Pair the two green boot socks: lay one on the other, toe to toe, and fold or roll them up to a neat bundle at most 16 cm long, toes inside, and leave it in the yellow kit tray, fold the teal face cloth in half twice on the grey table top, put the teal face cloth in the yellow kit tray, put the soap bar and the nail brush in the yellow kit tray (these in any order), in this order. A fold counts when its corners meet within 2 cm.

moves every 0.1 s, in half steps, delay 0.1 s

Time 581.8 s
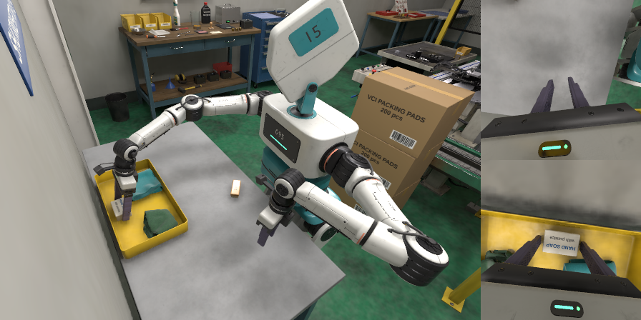C538 R396700417479596483444502583101e459625484 L527679372492599509564498577037e596619323

R500414500e503452506
R504398501e504444507
R514414506501498499465e504452513
R541444513503492497500e498458535
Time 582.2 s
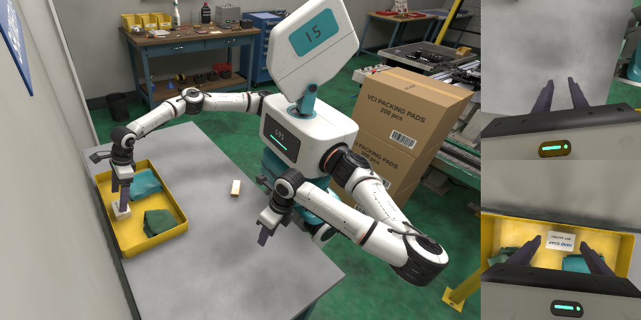C538 R396685417479596483444502583101e459617485 L527679372492599509564498577037e596619323

R572476522507484496500
R590496529509478494500
R599502532509476494500
R600504533507476493500
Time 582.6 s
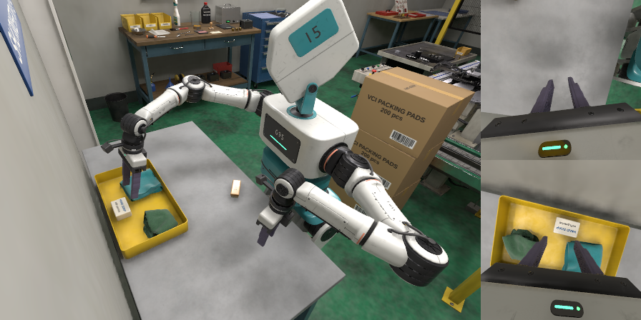C538 R410678421482597485436500576066e459609496 L527679372492599509564498577037e596619323

R600506533509478492500
R600508533510478493500
R600508533510476493500
R600506533509476492500e505486528
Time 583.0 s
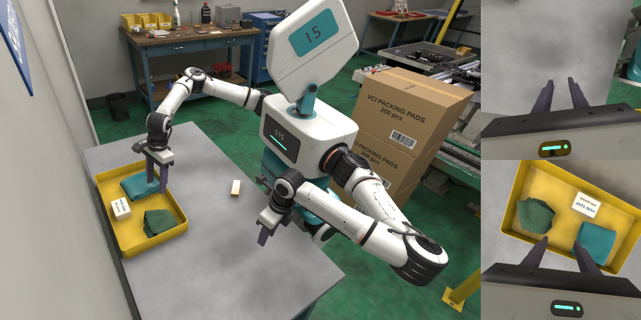C538 R431679428488599488423498564066e459606508 L527679372492599509564498577037e596619323

R600506533509478492500
R602508532510478493500
R602508532510476493500
R600508530509476492500
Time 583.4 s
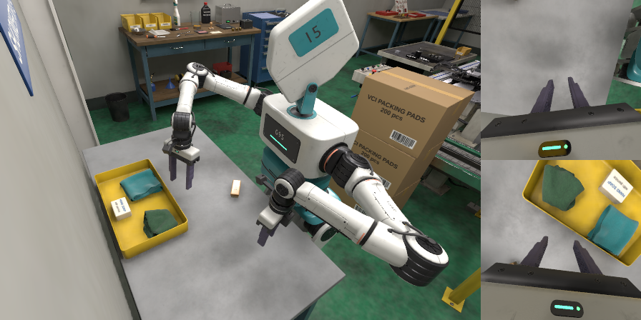C538 R453680435494600493413498550066e460603513 L527679372492599509564498577037e596619323

R599508532509478492500
R600508530509478494500e503488492
R600508530509478494500e504484484
R600510530510478493500
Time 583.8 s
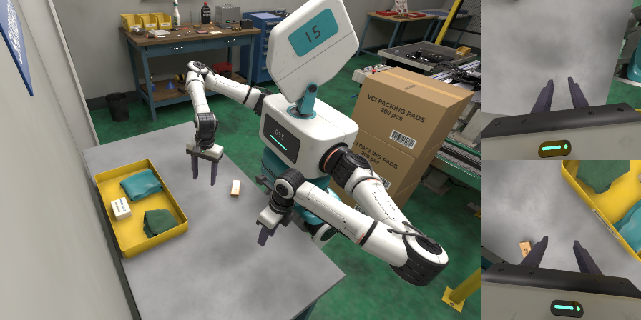C538 R475682442498600499406499534066e461602514 L527679372492599509564498577037e596619323

R600510530509476492500
R597510530507476493500
R590508529509480494500
R556506517507488496500
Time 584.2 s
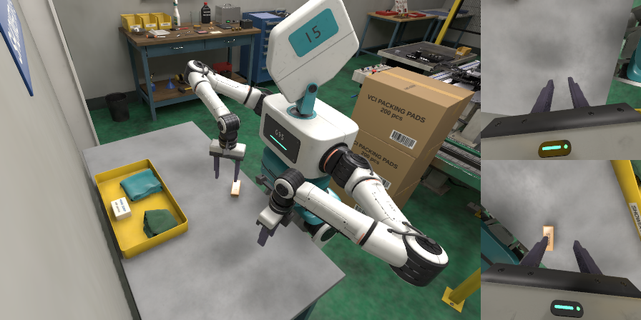C538 R497684448502600505401501517066e461600508 L527679372492599509564498577037e596619323

R520502506
hold
hold
R504530499499498499500e496510490
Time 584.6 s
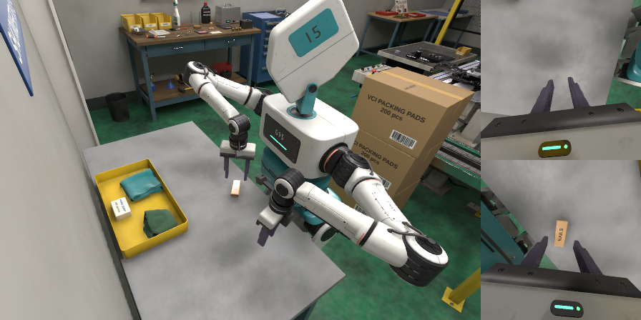C538 R504685450503600508401502511066e461599503 L527679372492599509564498577037e596619323

R507560499e493524476
R506566500500498500500
R503556500
R503544500
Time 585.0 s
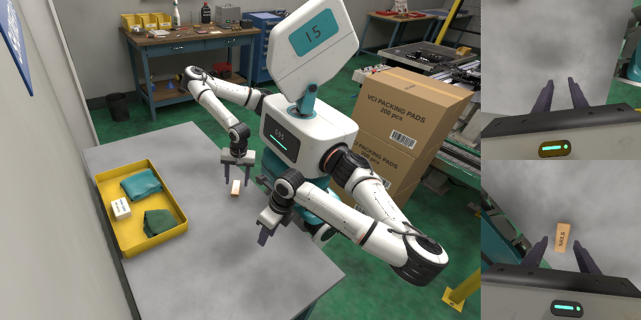C538 R505695450503600508401503510066e460604499 L527679372492599509564498577037e596619323

R501532499
R500518500
hold
hold
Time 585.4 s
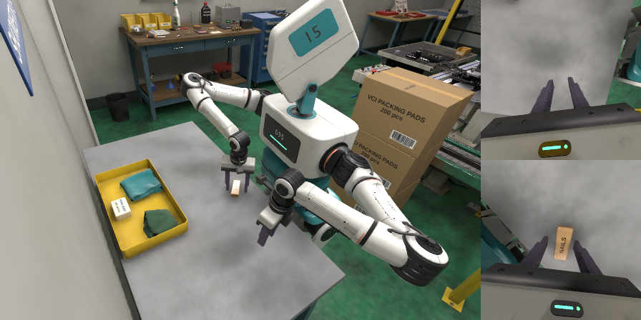C538 R506702450503600508401502510066e459608496 L527679372492599509564498577037e596619323

R499498499500500500460
R499498499500500500460
R500500500500500500460
hold
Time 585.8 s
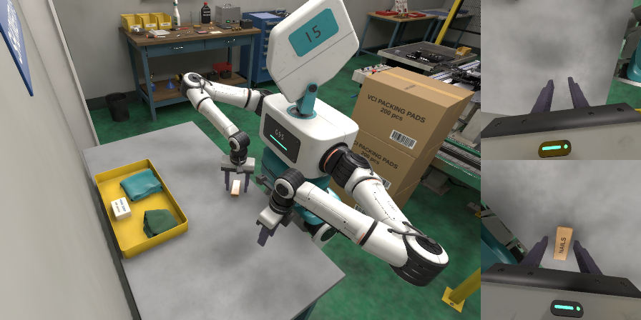C538 R506702450503600508401502510066e459608497 L527679372492599509564498577037e596619323

R500500500500500500466
hold
R500496500
R497476500
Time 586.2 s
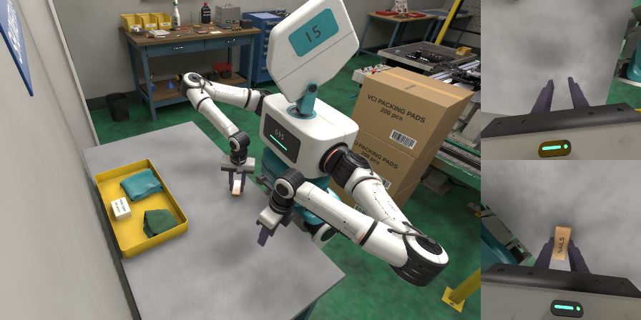C538 R506702450503600508401502510035e459608497 L527679372492599509564498577037e596619323

R492454497
R476446493500502500500
R459446490500506500500
R449446488501508499500
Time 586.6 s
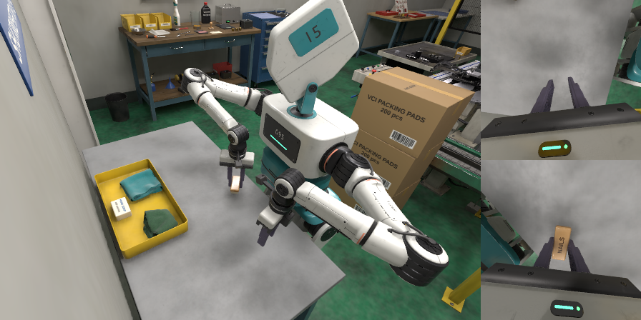C538 R503694449503600507401502511035e460604501 L527679372492599509564498577037e596619323

R451450487500506500500e508478531
R469470491500504500500
hold
hold
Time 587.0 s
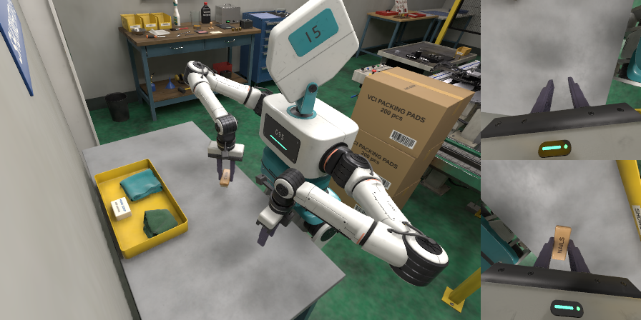C538 R494684447504600507401503515035e461600508 L527679372492599509564498577037e596619323

R500500500
R493500499500502500500
R456500487500514500500
R420500475500528500500
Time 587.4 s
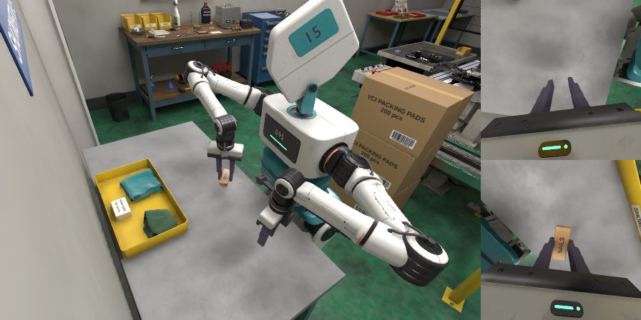C538 R493684447504600507401503516035e461600508 L527679372492599509564498577037e596619323

R401500471500534500500
R398500471500534503500
R398500471500534503500e497504491
R400502472500536503500
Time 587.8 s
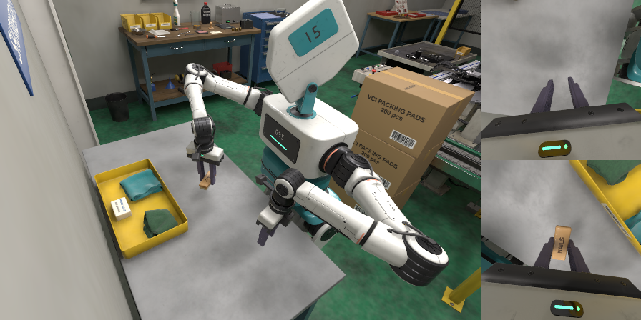C538 R473684442506600506408503538035e460604510 L527679372492599509564498577037e596619323

R398502471500534503500
R397500470500534503500
R397500470500534503500
R400502472500534503500
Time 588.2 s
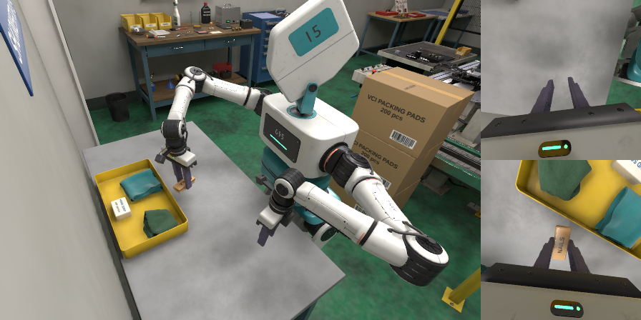C538 R451684436508600505421503561035e459606505 L527679372492599509564498577037e596619323

R401502471499534501500
R407506471499534501500
R429524477500524503500
R458546486500514503500
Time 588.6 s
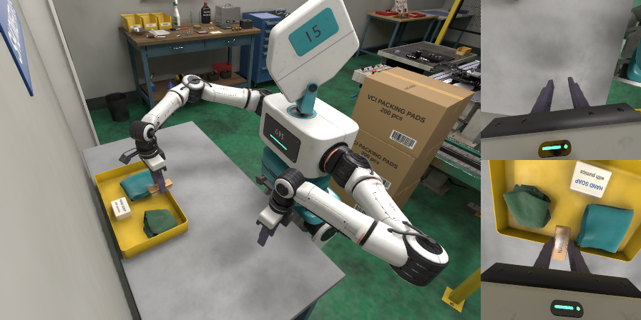C538 R429685431509600503440503580035e459611494 L527679372492599509564498577037e596619323

R482564493
R494568497
R500552497500500503500
R500530497499500501517
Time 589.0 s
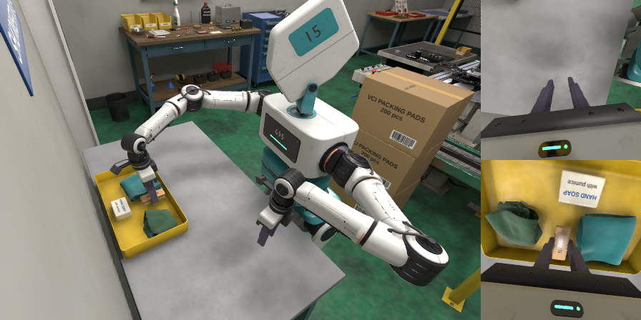C538 R423697429509600502445503583035e458618489 L527679372492599509564498577037e596619323

R501512499
R500504500500500500500
R500500500
hold
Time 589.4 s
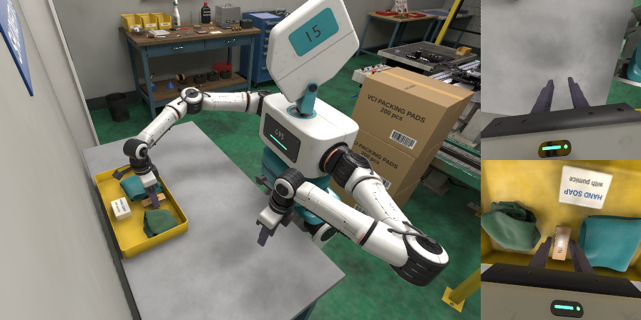C538 R423701429508600502445503583052e458620489 L527679372492599509564498577037e596619323

hold
R499456499
R499414499e507452504
R504400501
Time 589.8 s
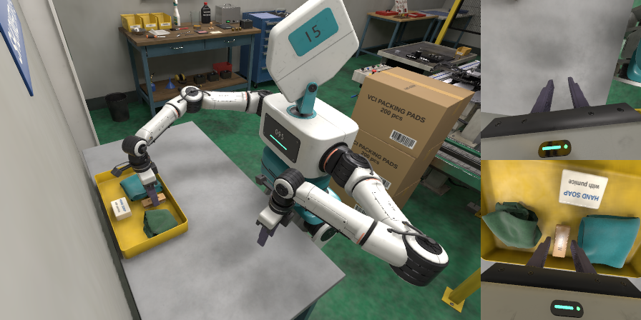C538 R423695428508600502445503583052e458619489 L527679372492599509564498577037e596619323

R511410506501500499538
R530426519
R552444533500500500500
R568456546
